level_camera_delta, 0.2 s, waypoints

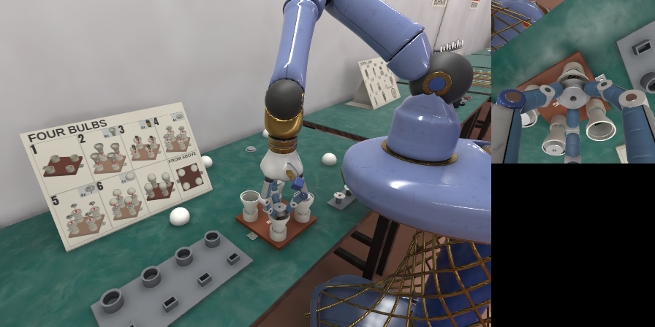R 74 384 509, 1 100 0, -96 1 30, 32, tips 0 -23 146, 21 12 146, -22 12 146. Base. Camera 491, -1 47 88, 100 2 0

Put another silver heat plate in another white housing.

R500509500500500500485t500503499i497498498m504498498
